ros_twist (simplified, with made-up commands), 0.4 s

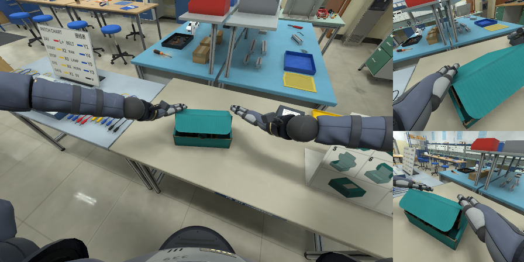R 499 -134 146, 3 55 -84, 98 13 12, 30, tips 58 103 74, 27 143 97, 4 154 102, -17 145 97, -40 122 86. L 553 101 104, -6 -41 -91, -98 21 -3, 30, tips 57 -103 74, 27 -143 97, 4 -153 102, -17 -145 98, -40 -123 85. Base. Head 2 50. Camera 126 1 585, 64 3 -77, 4 -100 0

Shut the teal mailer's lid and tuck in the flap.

right_twist: {linear: {x: -0.190, y: 0.027, z: 0.073}, angular: {x: -0.96, y: -0.02, z: 0.01}}
right_gripper: {position: 0.030}
right_thumb: {thumb_x: 0.000, thumb_y: 0.000, thumb_z: 0.000}
right_index: {index_x: 0.000, index_y: 0.000, index_z: 0.000}
right_middle: {middle_x: 0.000, middle_y: 0.000, middle_z: 0.000}
right_ring: {ring_x: 0.000, ring_y: 0.000, ring_z: 0.000}
right_little: {little_x: 0.000, little_y: 0.000, little_z: 0.000}
left_twist: {linear: {x: 0.055, y: -0.061, z: -0.034}, angular: {x: 0.67, y: 0.13, z: -0.09}}
left_gripper: {position: 0.029}
left_thumb: {thumb_x: 0.005, thumb_y: 0.001, thumb_z: -0.001}
left_index: {index_x: 0.000, index_y: 0.000, index_z: 0.000}
left_middle: {middle_x: 0.000, middle_y: 0.000, middle_z: 0.000}
left_ring: {ring_x: 0.000, ring_y: 0.000, ring_z: 0.000}
left_little: {little_x: 0.000, little_y: 0.000, little_z: 0.000}
cmd_vel: {linear: {x: 0.000, y: 0.000}, angular: {z: 0.000}}
head: {pan: 0.00, tilt: 0.00}
